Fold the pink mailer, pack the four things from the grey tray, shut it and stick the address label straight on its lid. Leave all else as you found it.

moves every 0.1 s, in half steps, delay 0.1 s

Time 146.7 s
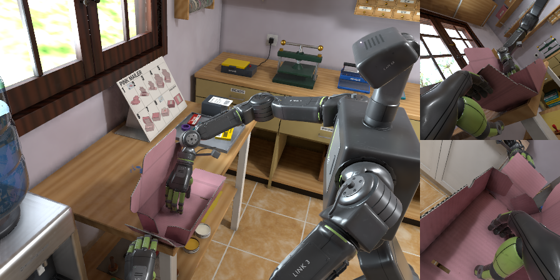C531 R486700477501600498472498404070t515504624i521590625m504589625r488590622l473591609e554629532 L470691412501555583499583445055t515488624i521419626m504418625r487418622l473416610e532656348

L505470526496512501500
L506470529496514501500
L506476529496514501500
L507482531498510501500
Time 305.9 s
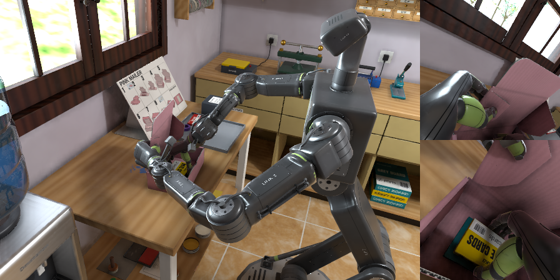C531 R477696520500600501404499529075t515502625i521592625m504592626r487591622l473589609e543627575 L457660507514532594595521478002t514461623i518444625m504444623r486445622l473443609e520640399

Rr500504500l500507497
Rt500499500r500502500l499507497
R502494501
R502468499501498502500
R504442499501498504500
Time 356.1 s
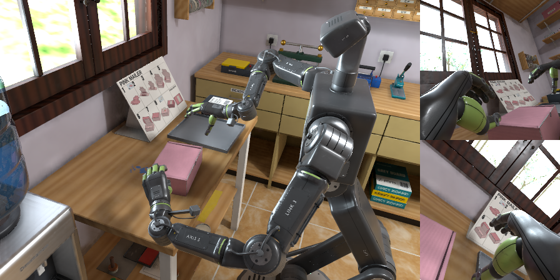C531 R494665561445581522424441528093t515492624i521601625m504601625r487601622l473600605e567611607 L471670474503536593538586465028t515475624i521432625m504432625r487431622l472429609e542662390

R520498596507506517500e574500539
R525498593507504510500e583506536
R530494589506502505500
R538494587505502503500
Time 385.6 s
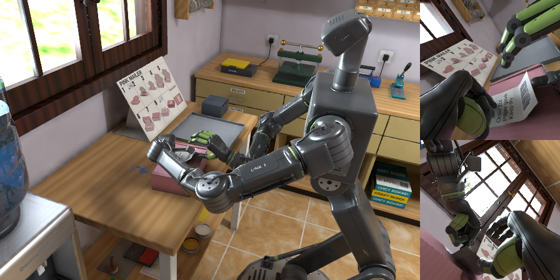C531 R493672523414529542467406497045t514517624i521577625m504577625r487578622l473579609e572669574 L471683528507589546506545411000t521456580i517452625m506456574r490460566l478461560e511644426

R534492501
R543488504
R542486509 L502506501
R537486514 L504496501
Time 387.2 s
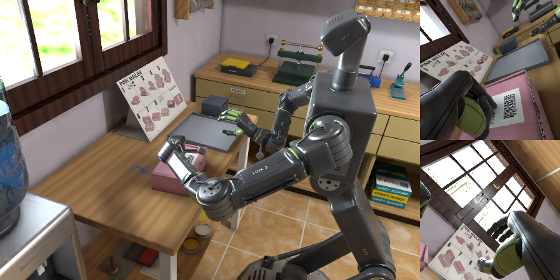C531 R520663556414529541467406498045t514517624i521577625m504577625r487578622l473579609e598654606 L481683526507589545506545411000t521456580i517453624m506456574r490460566l478461560e513643418

hold
Li500499500
hold
hold
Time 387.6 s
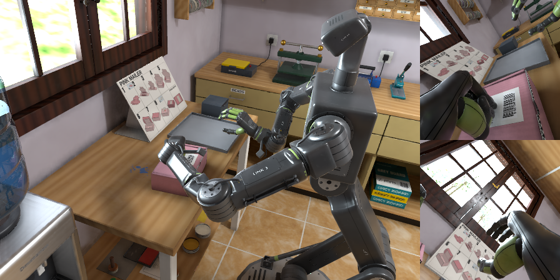C531 R520663558414529542467406498045t514517624i521577625m504577625r487578622l473579609e599653607 L481683526507589545506545411000t521456580i518453624m506456574r490460566l478461560e513644418

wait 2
R501498496
Li499498501
hold
Li499497501
hold
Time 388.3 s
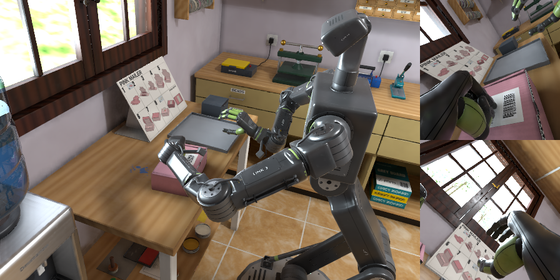C531 R520663557414529542467406498045t514517624i521577625m504577625r487578622l473579609e598653607 L481683525507589545506545411000t521456580i517453624m506456574r490460566l478461560e513644418

R502498499
L501510498
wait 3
L502504499
L503496497
L508486498
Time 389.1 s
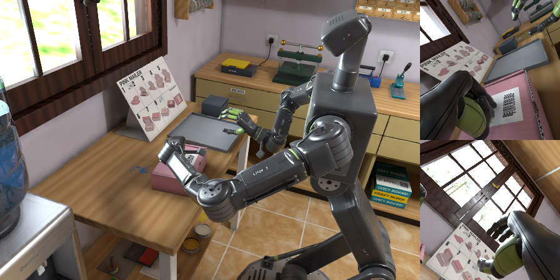C531 R520663557414529542467406498045t514517624i521577625m504577625r487578622l473579609e598653607 L481683525507589545506545411000t521456580i517451625m506456574r490460566l478461560e513644417

L512476497
L522476496i500501500
L529486493
L533498490
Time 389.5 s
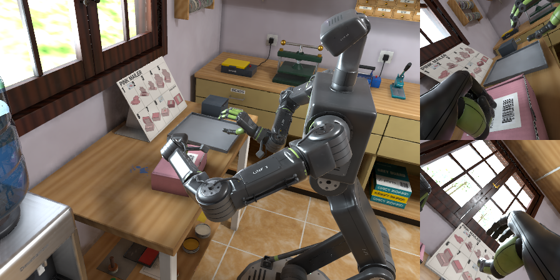C531 R520663557414529542467406498045t514517624i521577625m504577625r487578622l473579609e598653607 L484679525507589545506545411000t521456580i517451625m506456574r490460566l478461560e512641415

L530504489
L521512494
L512516499
L506516500500500500500
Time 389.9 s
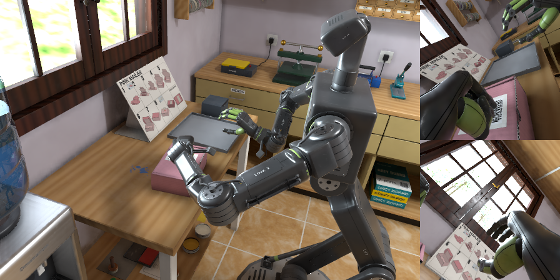C531 R520663557414529542467406498045t514517624i521577625m504577625r487578622l473579609e598653607 L489681523507589545506545411000t521456580i517452625m506456574r490460566l478461560e514641411

L504514499
L502510499
L504512499i500501500
L504514499
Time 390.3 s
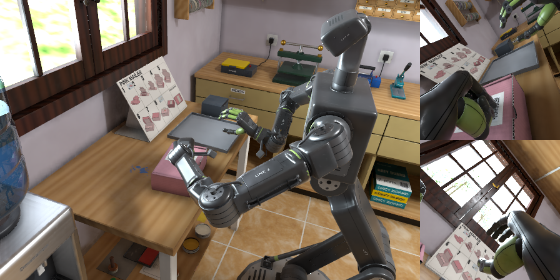C531 R520663557414529542467406498045t514517624i521577625m504577625r487578622l473579609e598653607 L489683523507589545507545411000t521456580i517452625m506456574r490460566l478461560e514642412

hold
hold
L502506499
L502500499
L502490499
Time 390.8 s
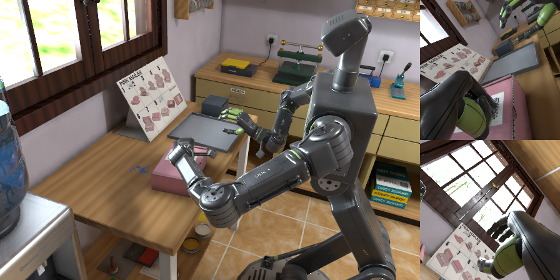C531 R520663557414529542467406498045t514517624i521577625m504577625r487578622l473579609e598653607 L489683523507589546507545411000t521456580i517452624m506456574r490460566l478461560e514642412

L503478497
L503466495
L501458489
L497452468
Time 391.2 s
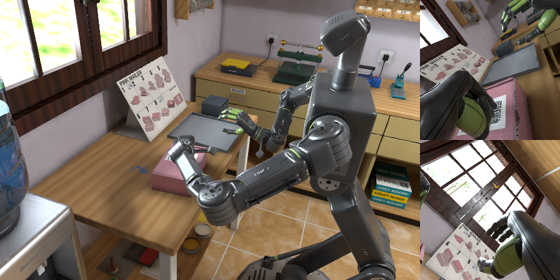C531 R520663557414529542467406498045t514517624i521577625m504577625r487578622l473579609e598653607 L489680523507589545507545411000t521456580i517453624m506456574r490460566l478461560e513640411

L493450446
L488454431
L488462424502498499500
L490470422506496498500
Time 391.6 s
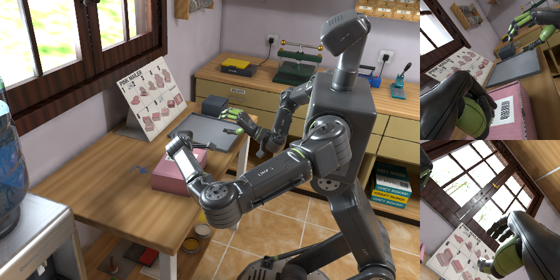C531 R520663557414529542467406498045t514517624i521577625m504577625r487578622l473579609e598653607 L488670513507589545507545411000t521456580i517453624m506456574r490460566l478461560e515634402

L490476424510492497500
L490482422512492497500
L489484418511492495500
L488486416509490495500
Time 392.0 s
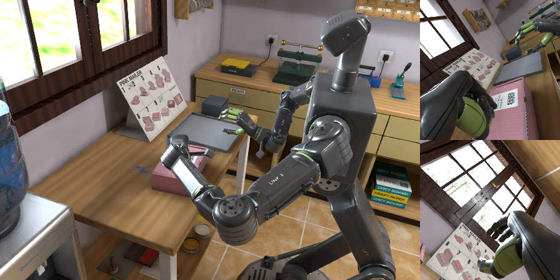C531 R520663557414529542467406498045t514517624i521577625m504577625r487578622l473579609e598653607 L485665496505586551512550414000t521456580i517453624m506456574r490460566l478461560e523633389

L487488414510490497500
L488492410512492497500
L488494410512492497500
L491496426508492498500
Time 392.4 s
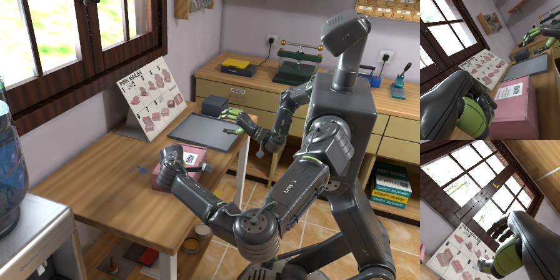C531 R520663557414529542467406498045t514517624i521577625m504577625r487578622l473579609e598653607 L482662478504582558519556419000t521456580i517453624m506456574r490460566l478461560e534632377

L491498446506494498500
L494498473
hold
L502498501
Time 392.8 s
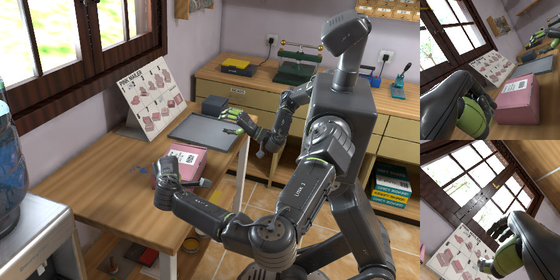C531 R520663557414529542467406497045t514517624i521577625m504577625r487578622l473579609e598653607 L480662465502579562523560423000t521456580i517453624m506456574r490460566l478461560e540630372

hold
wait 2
L502498501
L503498503
hold
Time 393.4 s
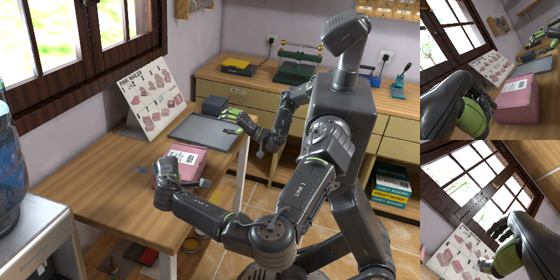C531 R520663557414529542467406497045t514517624i521577625m504577625r487578622l473579609e598653607 L480662465503579562523559423000t521456580i517453624m506456574r490460566l478461560e540630372

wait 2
Lt500499502i499496501
Lt499501517i499484504m500500512r500501505l500500501
Lt497518538i500462505m499486535r499498526l501502514
Lt495547540i502455502m498463546r497471550l499490538
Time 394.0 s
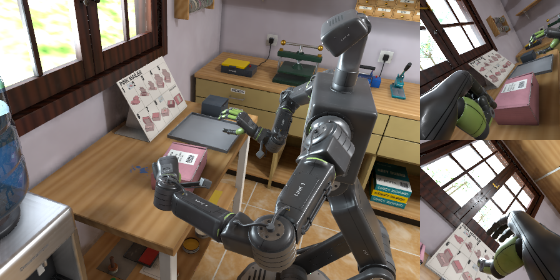C531 R520663557414529542467406497045t514517624i521577625m504577625r487578622l473579609e598653607 L480662466503579562523559423000t521456585i517449625m506457577r490461567l478461560e540630372

Lt496550524i504462497m499443535r497443548l494458545
Lt498537504i504476495m499460515r499443526l493438526
Lt499516497m500478501r500468506l496448503
Lm500489499r500484498l500476495
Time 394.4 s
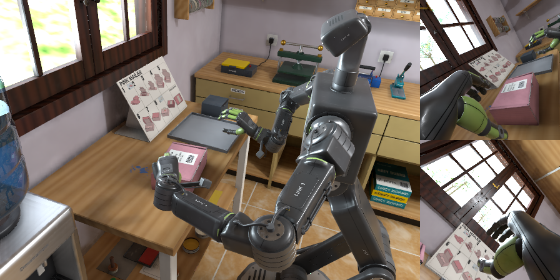C531 R520663557414529542467406498045t514517624i521577625m504577625r487578622l473579609e598653607 L480662466503579562523559423089t516506625i520399626m504405626r487411624l473423609e540630372

Lr500491498l501493497
Lm500495500l500496498
hold
hold
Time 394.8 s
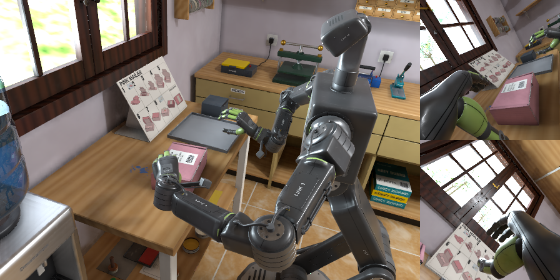C531 R520663557414529542467406497045t514517624i521577625m504577625r487578622l473579609e598653607 L480662466503579562523559423096t515512623i521395624m504394625r488394622l472398603e540630372

hold
hold
hold
hold
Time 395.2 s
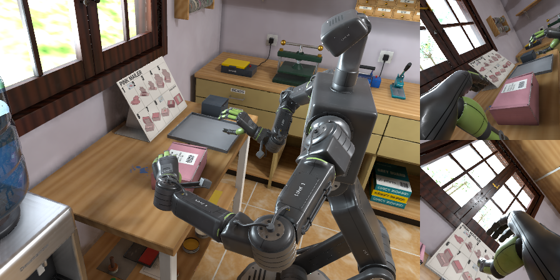C531 R520663557414529542467406497045t514517624i521577625m504577625r487578622l473579609e598653607 L480662466503579562523559423096t515512623i521395624m504394625r488394622l472396602e540630372

hold
hold
hold
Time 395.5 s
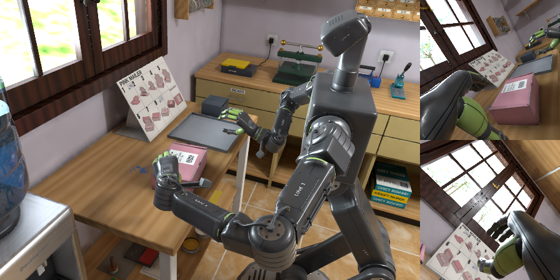C531 R520663557414529542467406497045t514517624i521577625m504577625r487578622l473579609e598653607 L480662466503579562523559423096t515512623i521395624m504394625r488394622l472396602e540630372

hold
hold
hold
hold
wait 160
done
